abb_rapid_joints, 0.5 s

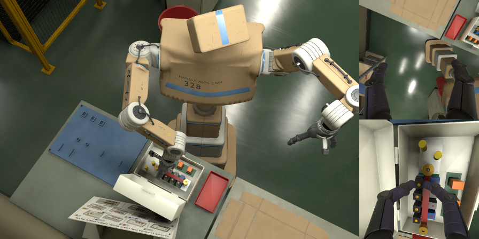R joints 98 2 -125 90 -69 2 20, 398 -183 113, 9 -25 -96, -90 39 -19, 12, tips 0 -15 146, 0 14 146. L joints 155 3 143 69 85 78 -41, 378 375 516, 0 0 -100, 0 -100 0, 126, tips 0 75 146, 0 -74 147. Torso joints 648. Base. Camera 882 -37 1718, -43 -5 -90, -8 100 -1
T_ROB_R: MoveAbsJ [98.2,2.4,-125.0,89.8,-69.3,1.7,20.4], vmax, fine, tool0;
T_ROB_R: g_MoveTo 12.3;
T_ROB_R: Set_thumb [0.0,-15.2,145.6];
T_ROB_R: Set_index [0.0,13.7,146.2];
T_ROB_L: MoveAbsJ [155.2,3.3,142.9,69.0,84.7,77.6,-40.8], vmax, fine, tool0;
T_ROB_L: g_MoveTo 126.1;
T_ROB_L: Set_thumb [0.0,74.5,146.0];
T_ROB_L: Set_index [0.0,-74.1,146.5];
Set_torso [648.3];
Set_base [0.0,0.0,0.0];

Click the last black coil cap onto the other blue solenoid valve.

T_ROB_R: MoveAbsJ [97.6,16.2,-122.4,91.8,-59.8,5.7,9.5], vmax, fine, tool0;
T_ROB_R: g_MoveTo 0.0;
T_ROB_R: Set_thumb [0.0,-1.7,140.1];
T_ROB_R: Set_index [0.0,-6.8,136.6];
T_ROB_L: MoveAbsJ [155.2,3.4,142.6,69.0,84.9,77.5,-41.0], vmax, fine, tool0;
Set_base [0.1,0.0,0.0];
